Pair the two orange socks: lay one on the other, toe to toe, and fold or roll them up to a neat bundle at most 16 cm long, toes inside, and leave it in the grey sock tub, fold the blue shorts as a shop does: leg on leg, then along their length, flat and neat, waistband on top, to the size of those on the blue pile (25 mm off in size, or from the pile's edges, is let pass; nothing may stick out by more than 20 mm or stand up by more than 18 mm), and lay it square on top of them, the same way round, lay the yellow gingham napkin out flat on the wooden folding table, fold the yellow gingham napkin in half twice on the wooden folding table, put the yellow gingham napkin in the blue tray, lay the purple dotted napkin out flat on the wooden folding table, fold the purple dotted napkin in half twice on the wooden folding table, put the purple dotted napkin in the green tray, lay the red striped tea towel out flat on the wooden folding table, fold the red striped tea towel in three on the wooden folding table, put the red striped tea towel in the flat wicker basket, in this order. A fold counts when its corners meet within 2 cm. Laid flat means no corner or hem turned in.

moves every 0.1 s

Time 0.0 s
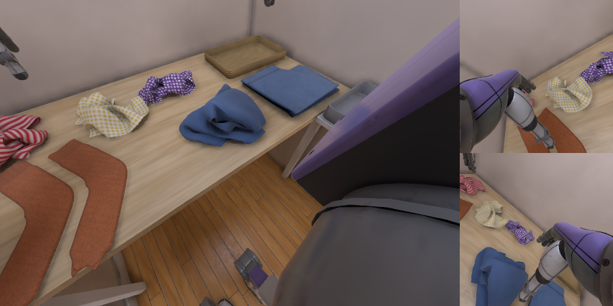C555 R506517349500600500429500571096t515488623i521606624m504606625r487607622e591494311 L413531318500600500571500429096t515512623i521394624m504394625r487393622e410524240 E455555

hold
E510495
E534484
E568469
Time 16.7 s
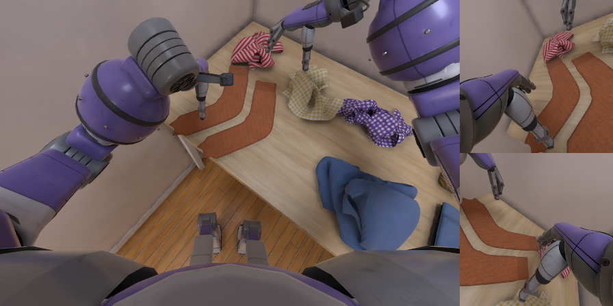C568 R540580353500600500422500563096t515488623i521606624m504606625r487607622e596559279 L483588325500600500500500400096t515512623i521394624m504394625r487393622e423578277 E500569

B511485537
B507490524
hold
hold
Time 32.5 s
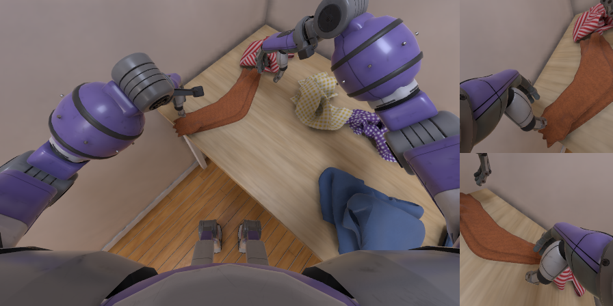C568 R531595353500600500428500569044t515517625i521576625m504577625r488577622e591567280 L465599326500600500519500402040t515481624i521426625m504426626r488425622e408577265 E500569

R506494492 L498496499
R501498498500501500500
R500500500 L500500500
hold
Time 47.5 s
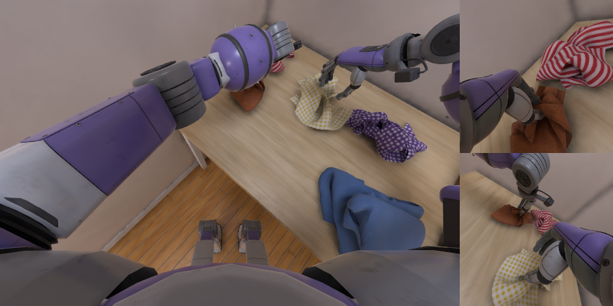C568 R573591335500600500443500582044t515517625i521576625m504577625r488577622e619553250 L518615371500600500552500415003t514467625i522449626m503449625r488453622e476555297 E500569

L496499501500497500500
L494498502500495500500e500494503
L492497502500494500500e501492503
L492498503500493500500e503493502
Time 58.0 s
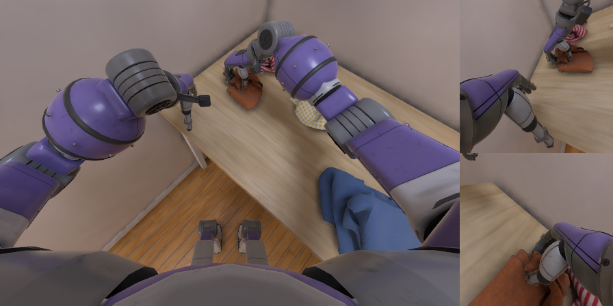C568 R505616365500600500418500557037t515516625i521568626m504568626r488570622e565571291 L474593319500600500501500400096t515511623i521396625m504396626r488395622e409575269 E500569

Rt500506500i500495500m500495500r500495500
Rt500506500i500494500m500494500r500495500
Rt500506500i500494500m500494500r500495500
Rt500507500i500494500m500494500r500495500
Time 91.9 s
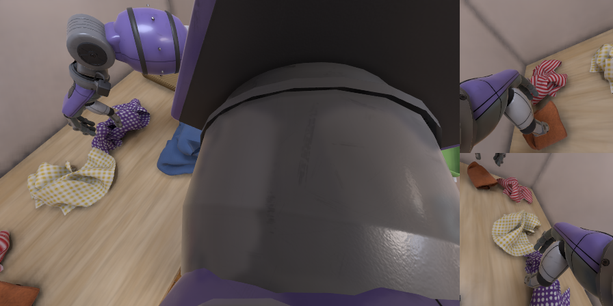C563 R414592318501600500405500468055t515512624i521582625m504582625r487583622e505557350 L377592222500600500599500489060t515490624i521416625m504416625r487415622e445580170 E421563

E577503
E608504
E633505
E650505
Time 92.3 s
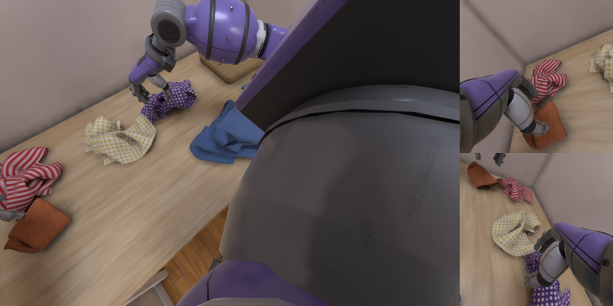C564 R453592345500600499400500507055t515512624i521582625m504582625r487583622e550557340 L382592271500600500588500452060t515490624i521416625m504416625r487415622e425580197 E444564

E658506
E653505
E640505
E617504
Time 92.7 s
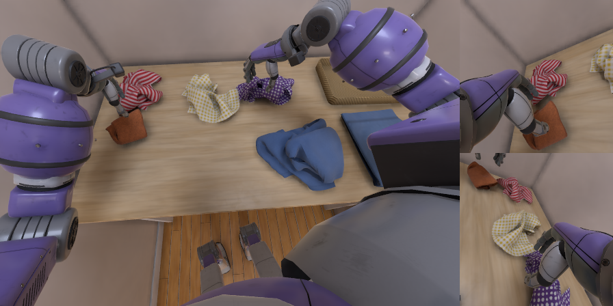C565 R531592351500600499426500567055t515512624i521582625m504582625r487583622e605557288 L430591337500600500539500408060t515490624i521416625m504416625r487415622e418580252 E482565

E587503
E553502
hold
hold
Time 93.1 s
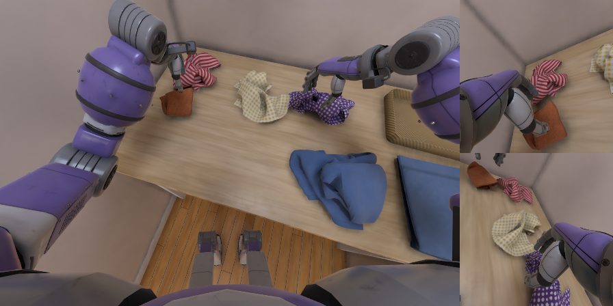C565 R565592337500600499449500586055t515512624i521582625m504582625r487583622e616557255 L463591354500600500510500401060t515490624i521416625m504416625r487415622e427580276 E499566

hold
hold
hold
hold
L496507496502501500500t500501500i500498500m500499500r500499500
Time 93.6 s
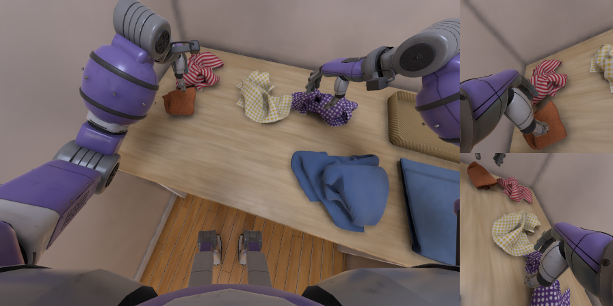C565 R566592336500600499450500586055t515512624i521582625m504582625r487583622e616557254 L464591354500600501509501400060t515490624i521416625m504416625r487415622e427580277 E500566

L491515491505502500500t500506500i500493500m500494500r500494500
L484524485507502500500i500494500
L481528482509503501500
L484527483508503501500
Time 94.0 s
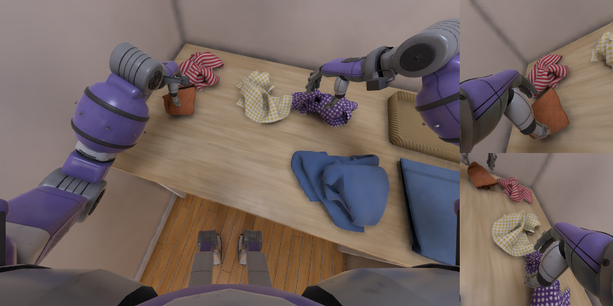C565 R566591336500600499450500586055t515512624i521582625m504582625r487583622e616557254 L458602348499599511505512401071t514496624i521410625m504410625r487409622e420585264 E500566

L488524487506502500500
L494519494
L498516498501500500500
L500513501
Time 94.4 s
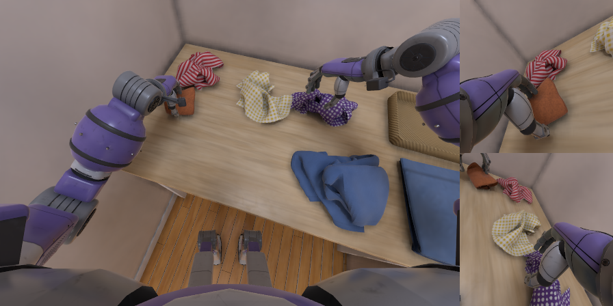C565 R566592336500600499450500586055t515512624i521582625m504582625r487583622e616557253 L455609346500599515504515401071t514496624i521410625m504410625r487409622e416587254 E500566

L500514501
L500513500
L501514500
L500514500
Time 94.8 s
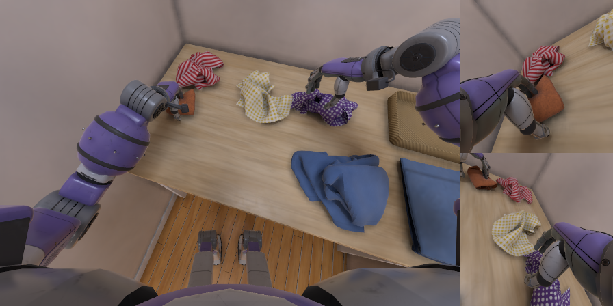C565 R566591336500600499450500586055t515512624i521582625m504582625r487583622e616557254 L456615346500599516504516401072t514496624i521410625m504410625r487409622e417589253 E500566

L500513500
L500510500
L500509500
L500507500
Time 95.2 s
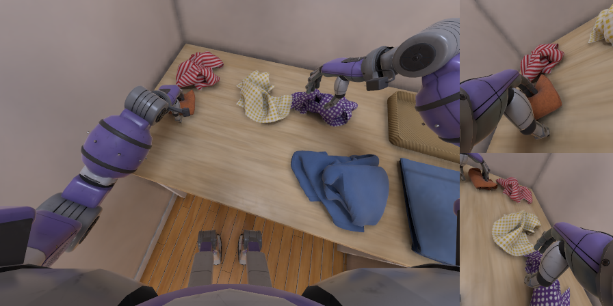C565 R566591336500600499450500586055t515512624i521582625m504582625r487583622e616557254 L455618346499599517504517401072t514496624i521409625m504409625r487409622e417589252 E500566

hold
L500505499i500502500
Lm500500501
Lr501500500
Lt501496501i500505501m500503501r501503500
L500505500499500500500t501493500i500507500m500505500r500505500
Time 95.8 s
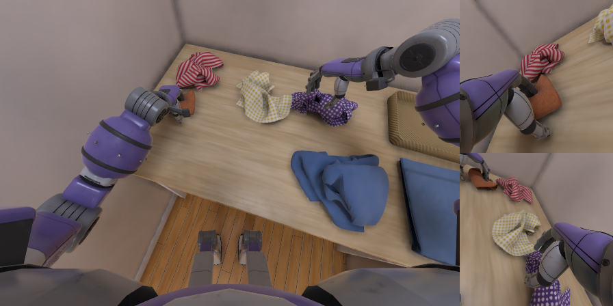C565 R566592336500600499450500586055t515512624i521582625m504582625r487583622e616557254 L455618346499598517504517402071t515495624i521410625m504410625r488410622e417590251 E500566

L500505501501500500500i500506500m500505500
L500505501501500500500t500496500i500505500m500505500r500505500
L500505502501500500500t500495500i500506500m500505501r500505500
L500505502501500500500m500505501r500505500
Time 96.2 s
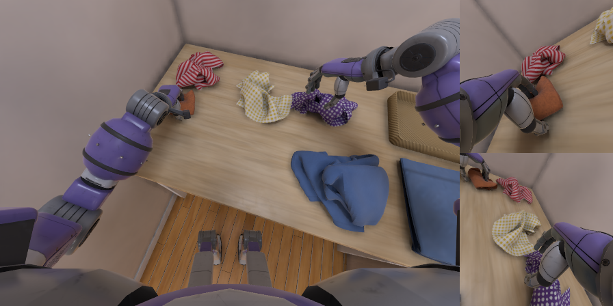C565 R566592336500600499450500586055t515512624i521582625m504582625r487583622e616557254 L455618348499598521504521402059t515488624i521414625m504415625r488415622e418590250 E500566

L500505502t500496500i500506500m500505501r500505500
L500505503500500500500t499497500i500506500m500505500r500505500
L500504503t499497500m500505500r500505500
L500505503t500497500i500505500m500504500r500505500
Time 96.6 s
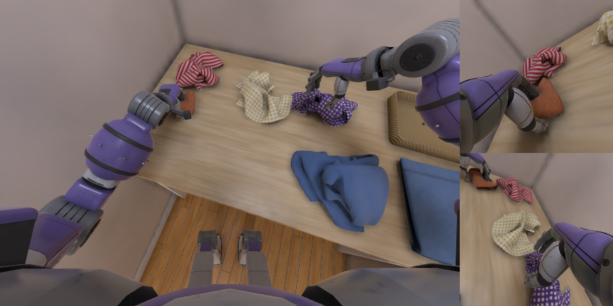C565 R566591336500600499450500586055t515512624i521582625m504582625r487583622e616557254 L455618349499597524504524403050t515484624i521419625m504420624r488421622e418590250 E500566

L500505503499500499500t500497500i500505500m500504501r500505500
L500505503t500497500m500504501r500505500
L500505503499500500500t500496500i501505500m500504501r500505500
L500505503m501504501r500505500e498498503
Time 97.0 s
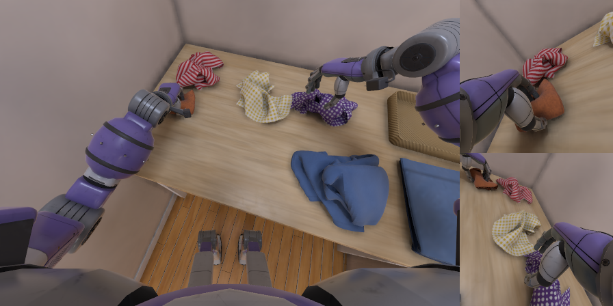C565 R566591336500600499450500586055t515512624i521582625m504582625r487583622e616557254 L455618351499597525504525403042t515481624i521424625m504425624r487427622e418590251 E500566

L500505502499500500500t500496500i500504500m500504501r500506500
Lt500496500i500504500m500504501r500506500
Lt500496500m500504501r500506500
Lt500496500i500504501m500504501r500506500
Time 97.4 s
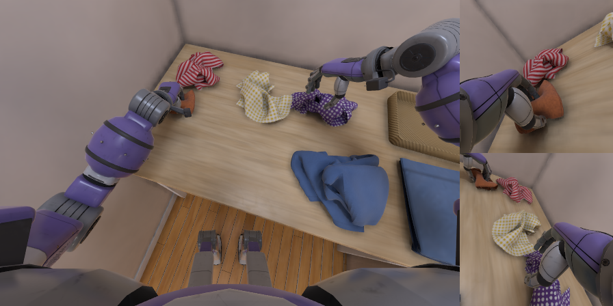C565 R566592336500600499450500586055t515512624i521582625m504582625r487583622e616557254 L455618352499597526504526403034t515477625i521427625m504429625r487433622e418590252 E500566

Lt500495500i500504500m500505500r500506499
Lt500495500i500505500m501500500r500507499
Lt500495500i500506500m500499500r500507499
Lt500494500
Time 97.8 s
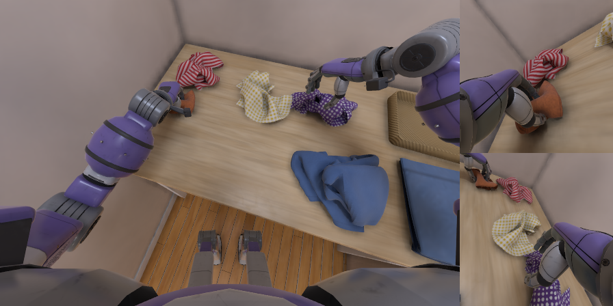C565 R566592336500600499450500586055t515512624i521582625m504582625r487583622e616557254 L455618352499597526504526403029t516474625i521430626m504430625r487438622e418590252 E500566

Lt499494499i500502499
Lt499493499r501502499
Lt499493499
Li500501500
Lt500496500i500501500m501499501
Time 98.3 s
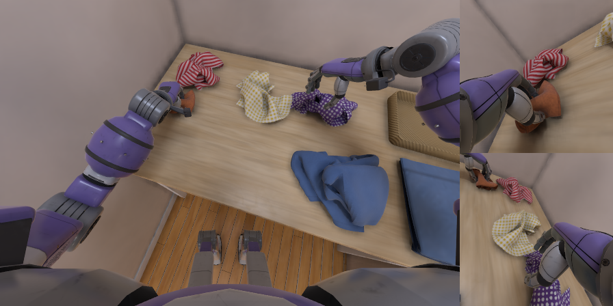C565 R566592336500600499450500586055t515512624i521582625m504582625r487583622e616557254 L455618352499597526504526403026t515469625i521428626m504429625r487437622e418590252 E500566

Lt500491497i500506499m501502500r500497499
Lt501480493i500512497m500506499r500498499
Lt503471488i499518495m500509498
Lr500504499
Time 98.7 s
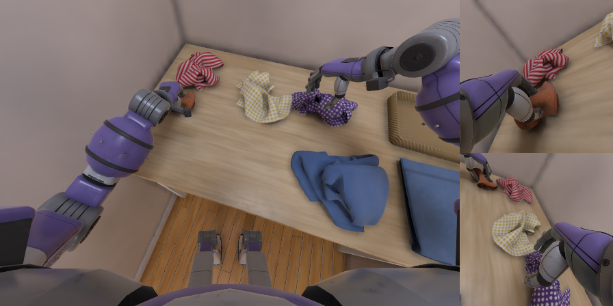C565 R566592336500600499450500586055t515512624i521582625m504582625r487583622e616557254 L455618352499597526504526403015t516460622i521430625m504430625r487434622e418590252 E500566

Lt502479491
hold
Lr501504499
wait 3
Li500517496
hold
hold
Lt502480490
hold
L500506498
Lt502480491
L500505498
L500504498
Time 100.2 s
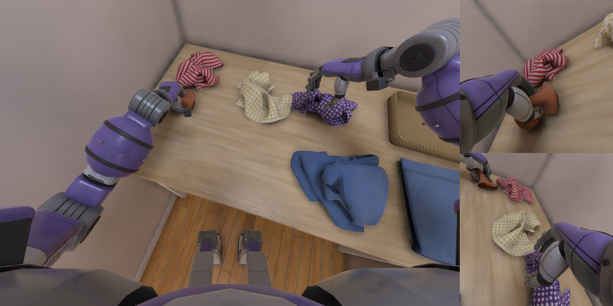C565 R566592336500600499450500586055t515512624i521582625m504582625r487583622e616557254 L455617352499597526504526403014t516459622i521430625m504431625r488435621e418590252 E500566

L500503498
L500502499
L500502499m501507498
L500501499
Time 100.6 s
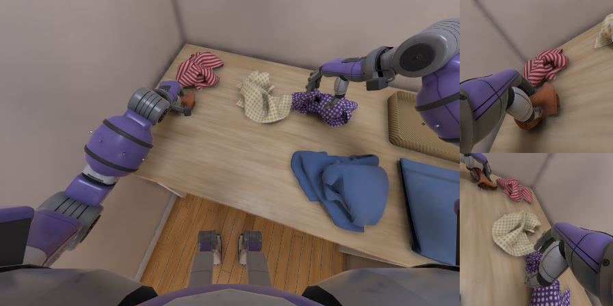C565 R566592336500600499450500586055t515512624i521582625m504582625r487583622e616557254 L455617351499597525504525403014t516459622i521430625m504432625r488436621e418589252 E500566

L500499499m500507498
L500498499
L500495499i499517495
L500493499
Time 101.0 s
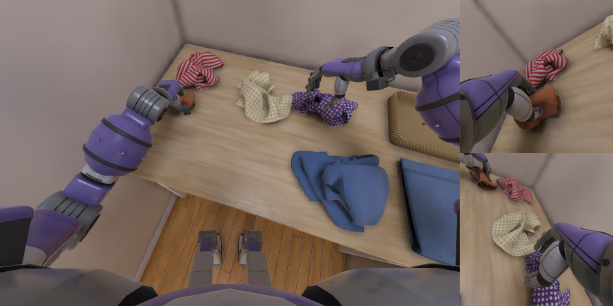C565 R566591336500600499450500586055t515512624i521582625m504582625r487583622e616557254 L455615351499597524504524403013t516459622i521431625m504433624r488436621e417589252 E500566

L500491499r500503499
L500489499
L500488499
L501488499
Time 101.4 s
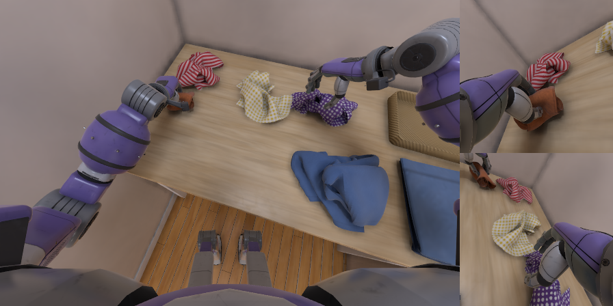C565 R566591336500600499450500586055t515512624i521582625m504582625r487583622e616557254 L455611350499597524504524403012t516459622i520431625m504433624r488437621e417588253 E500566

L502486498
L503484497500501500500t502479490
L504482496
L505481496500501500500
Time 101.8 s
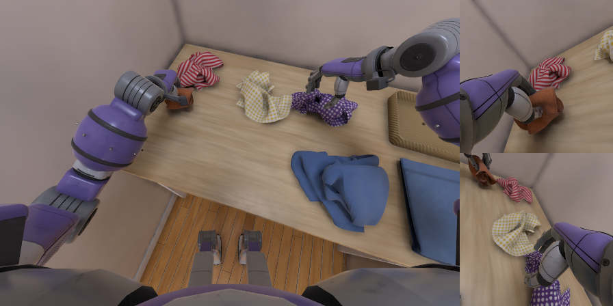C565 R566591336500600499450500586055t515512624i521582625m504582625r487583622e616557254 L457604349499597524503524403012t516459622i520432625m504433624r488437621e416588255 E500566

L506480495
L507481494500501500500
L506480495500502500500
L506481495
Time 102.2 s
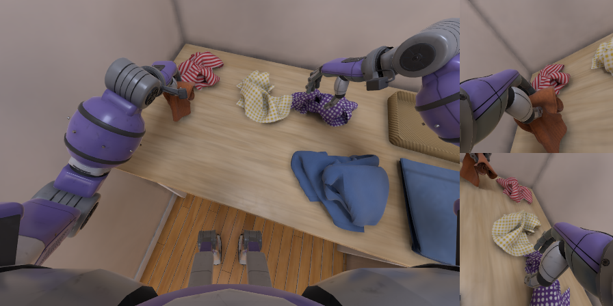C565 R566592336500600499450500586055t515512624i521582625m504582625r487583622e616557254 L459596347500597524501524403012t516459622i520432625m504433624r488437621e417586258 E500566

L504486496
L503491497
L501496499
hold
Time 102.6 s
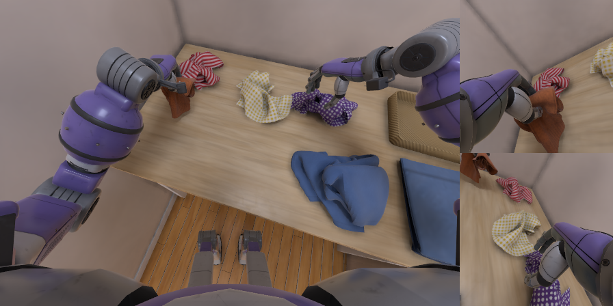C565 R566592336500600499450500586055t515512624i521582625m504582625r487583622e616557254 L461591346500597524501524403012t516459622i520432625m504433624r488437621e417586260 E500566

hold
hold
hold
hold
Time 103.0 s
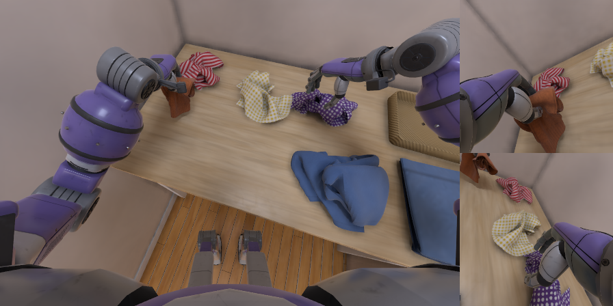C565 R566592336500600499450500586055t515512624i521582625m504582625r487583622e616557254 L461591346500597524501524403012t516459622i520432625m504433624r488437621e417586260 E500566

hold
hold
hold
hold
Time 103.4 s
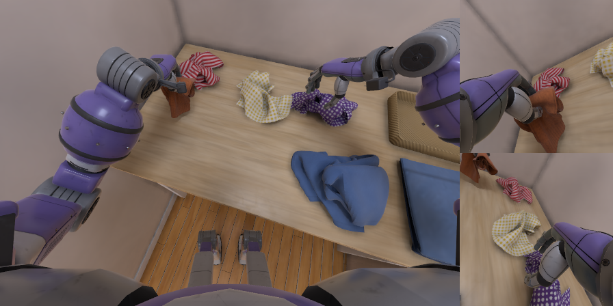C565 R566592336500600499450500586055t515512624i521582625m504582625r487583622e616557254 L461591346500597524501524403012t516459622i520432625m504433624r488437621e417586260 E500566

hold
hold
hold
hold
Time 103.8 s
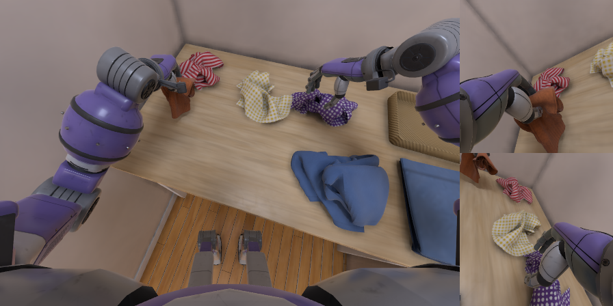C565 R566592336500600499450500586055t515512624i521582625m504582625r487583622e616557254 L461591346500597524501524403012t516459622i520432625m504433624r488437621e417586260 E500566

hold
hold
hold
hold
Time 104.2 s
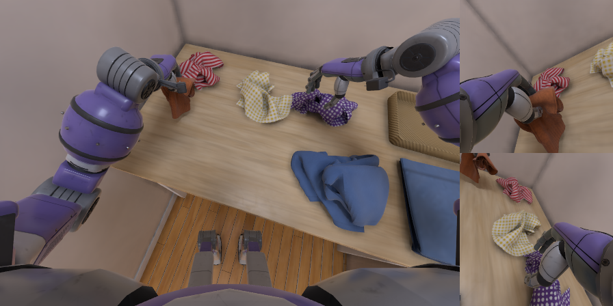C565 R566592336500600499450500586055t515512624i521582625m504582625r487583622e616557254 L461591346500597524501524403012t516459622i520432625m504433624r488437621e417586260 E500566

R501494498500502500500 L507494497500501500500
R503487496500504500500 L514487493500502500500
R505480494500505500500 L521480489500503500500e507497514
R506475492500507500500 L526475487500504500500
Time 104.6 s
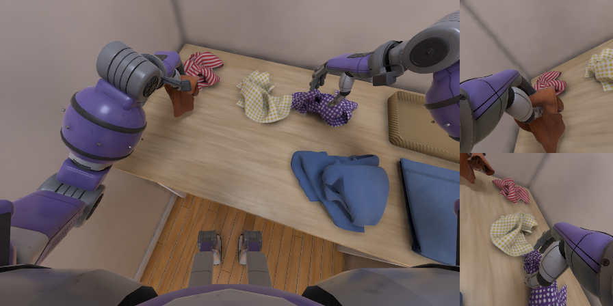C565 R567587335500600499454500589055t515512624i521582625m504582625r487583622e617554253 L466587343501597524498524403012t516459622i520432625m504433624r488437621e419585263 E500566

R507472491500508500500 L528473486500504500500
R507474491500507500500 L527474487500504500500
R506478492500506500500 L523478489499503500500
R503484494500505500500 L517485491499502500500
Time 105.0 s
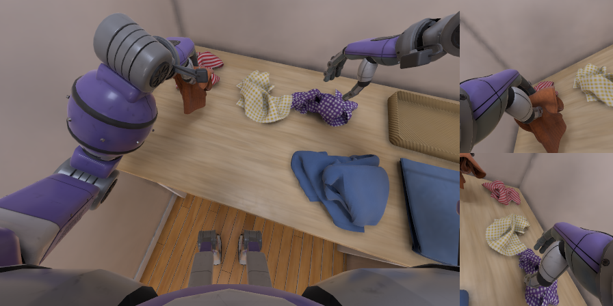C565 R570576331500600500463500593055t515512624i521582625m504582625r487583622e621548250 L477576338502597524493524403012t516459622i520432625m504433624r488437621e426584271 E500566

R501491498 L509492495
hold
R500500500
hold
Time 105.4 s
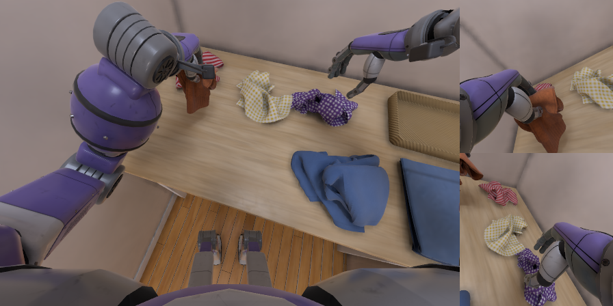C565 R570573331500600500466500594055t515512624i521582625m504582625r487583622e621547250 L479574336502597524492524403012t516459622i520432625m504433624r488437621e428583273 E500566

hold
L500500500
B500500498
B499499492
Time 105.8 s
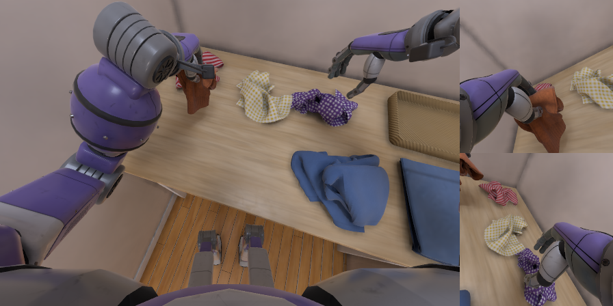C565 R570573330500600500466500594055t515512624i521582625m504582625r487583622e621547250 L479574336502597524492524403012t516459622i520432625m504433624r488437621e428583273 E500566

B498497482
B497495471
B495494461
R501500500 B494493451
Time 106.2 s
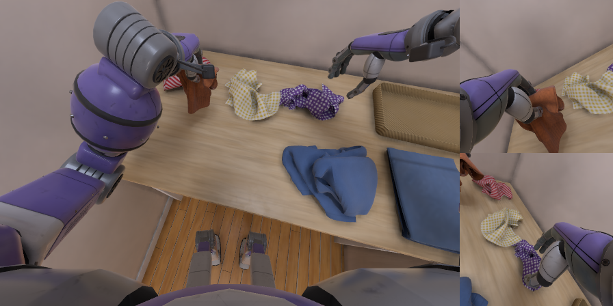C566 R570573330500600500466500594055t515512624i521582625m504582625r487583622e621547250 L479574336502597524492524403012t517459622i520432625m504433624r488437621e428583273 E500566

B493492443
B493491436
B492491431
B491490426
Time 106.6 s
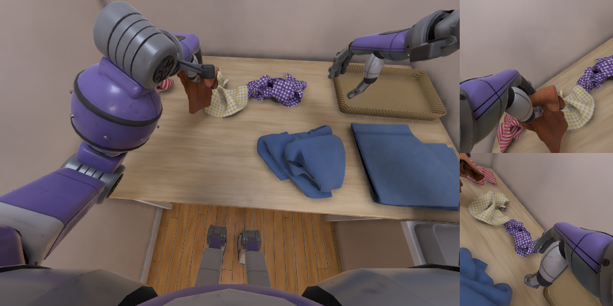C566 R570573330500600500466500594055t515512624i521582625m504582625r487583622e621547250 L479574336502597524492524403012t517459622i520432625m504433624r488437621e428583273 E500566

B491489421
B491489419
Lt501480491 B490489418
B490489422
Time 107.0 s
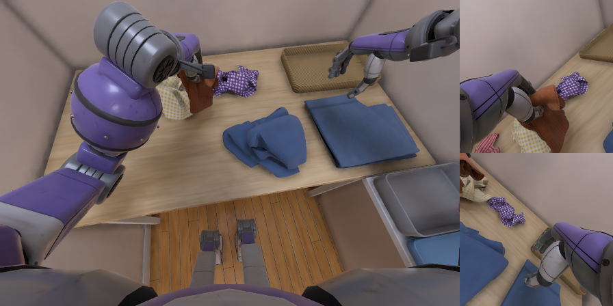C566 R570573330500600500465500594055t515512624i521582625m504582625r487583622e621547250 L479574336502597524492524403011t518458622i520432625m504433624r488438621e428583273 E500566

B490489421
Lm501506498 B491490426
Lr500502500 B492491430
B493492437
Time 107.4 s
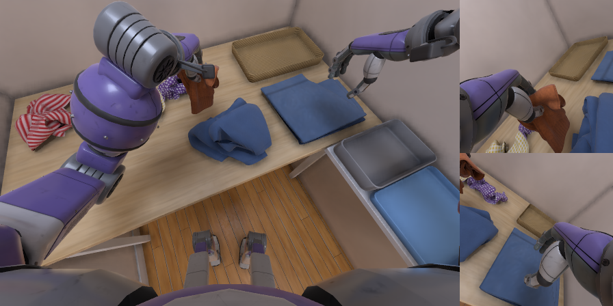C565 R570573331500600500465500594055t515512624i521582625m504582625r487583622e621547250 L479574336502597524492524403011t519458622i520432625m504434624r488438621e428583273 E500566

B494492444
B495493453
B496495461
B496496470
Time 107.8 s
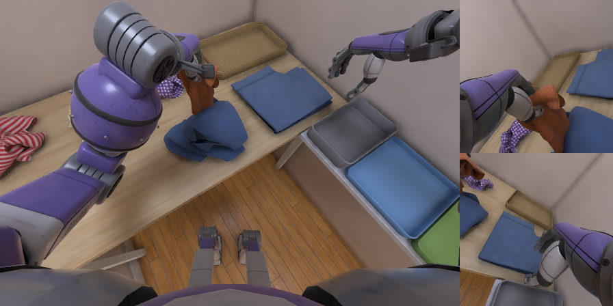C565 R570573331500600500465500594055t515512624i521582625m504582625r487583622e621547250 L479574336502597524492524403011t520458622i520432625m504434624r488439621e428583273 E500566

R499500500 B497497480
B499499491
hold
hold
